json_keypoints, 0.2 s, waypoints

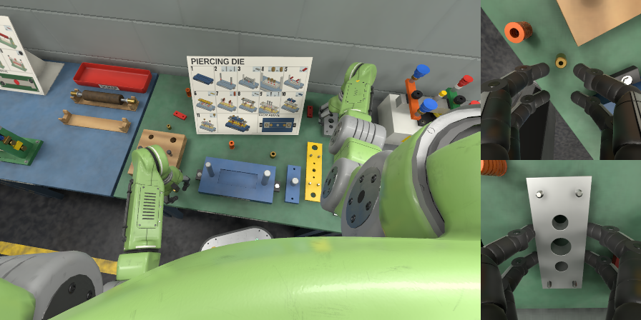R 504 -502 21, -1 0 -100, 38 93 0, 50, tips 18 -33 146, 18 33 146, -18 33 146, -18 -33 146. L 348 155 53, 0 1 -100, 61 -79 -1, 26, tips 19 21 147, 18 -21 146, -18 -21 146, -18 21 146. Base. Head -13 67. Camera 90 -17 826, 38 -9 -92, -23 -97 0
{"right": {"points": [504.6, -502.2, 140.7, 490.6, -534.6, 20.8, 517.1, -470.2, 20.6], "thumb": [18.4, -32.7, 146.3], "index": [18.4, 32.9, 146.3], "middle": [-18.4, 32.9, 146.3], "ring": [-18.4, -32.8, 146.3]}, "left": {"points": [348.2, 154.5, 173.1, 361.8, 137.2, 52.9, 333.7, 173.3, 53.3], "thumb": [18.5, 21.0, 146.7], "index": [18.4, -20.7, 146.5], "middle": [-18.4, -20.9, 146.4], "ring": [-18.4, 20.7, 146.3]}, "base": [0.0, 0.0, 0.000], "head": [-0.234, 1.171]}

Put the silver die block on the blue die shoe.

{"right": {"points": [490.3, -497.8, 155.0, 480.8, -523.9, 35.0, 500.0, -472.3, 34.9], "thumb": [18.4, -8.6, 138.8], "index": [18.4, -1.2, 134.3], "middle": [-18.4, -1.2, 134.3], "ring": [-18.4, 1.4, 134.6]}, "left": {"points": [347.9, 154.9, 173.2, 361.6, 137.6, 53.0, 333.4, 173.7, 53.3], "thumb": [18.5, 20.5, 146.1], "index": [18.4, -20.9, 146.6], "middle": [-18.4, -21.4, 146.2], "ring": [-18.4, 21.0, 146.4]}, "base": [-0.2, 0.0, 0.000], "head": [-0.234, 1.170]}
